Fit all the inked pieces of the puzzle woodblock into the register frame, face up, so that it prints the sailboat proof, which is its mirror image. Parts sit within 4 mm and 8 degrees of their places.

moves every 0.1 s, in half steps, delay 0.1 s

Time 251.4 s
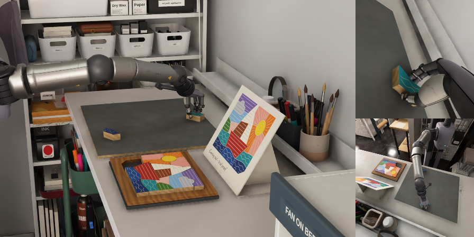C519 R514664740506599508560489579022t512521605i520556606m506557605r492534552e442607672

R498468498500504500500r500500498
R497456494500506500500
R497450480500518500500r500500498
R497448462500534502500e489438467
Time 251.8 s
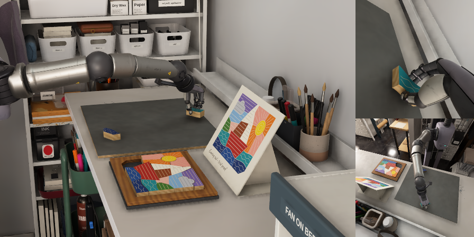C519 R514659739506599508562490578022t512521604i520556606m506557605r492534550e441605672

R495456440502554502500
R493470420503574504500t502512497r500501498
R490484402505588503500
R489490393505598503500
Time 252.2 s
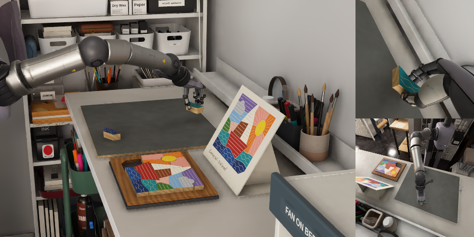C519 R514653730507600507583490555022t513521604i520556606m506557605r492534548e438592667

R489492384507602503500
R488492385506604501500r499501499
R486492385506604499500e445450566
R480492390506604499500e456468559
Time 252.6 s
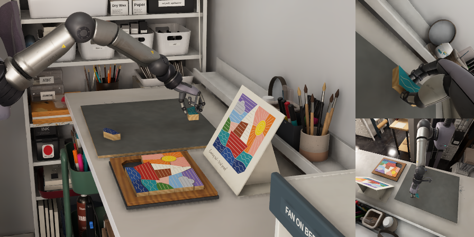C519 R512653712508599506600491503022t513521604i520556606m506557605r491535547e429576674

R477492394506602499500
R471496397506602501500
R468496402506602501500
R464498402506602501500
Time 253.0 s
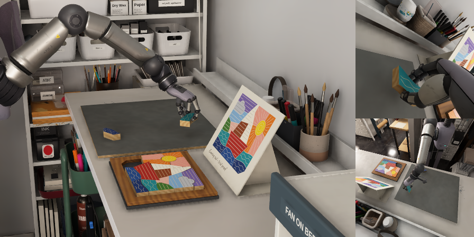C519 R509652694511599505585493448022t513521604i520556606m506557605r491536547e422572682

R460500405508602499500e501504510
R456500407508602499500e506506499
R452500408510600499500
R450500408510600501500
